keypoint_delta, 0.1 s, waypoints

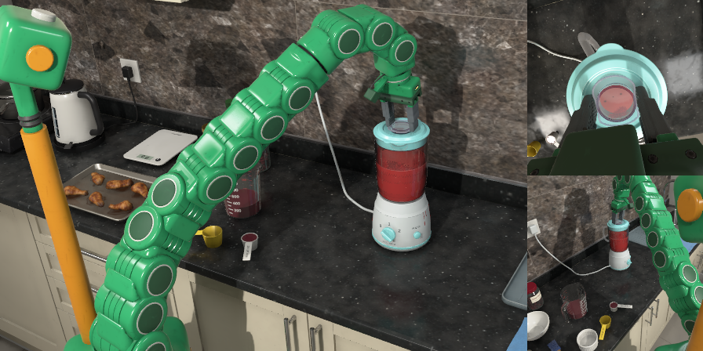R 258 747 1516, 13 98 16, 80 0 -60, 51. Camera 1077, -5 49 87, 100 10 0

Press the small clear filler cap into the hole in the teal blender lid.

R500507501507500494492500506
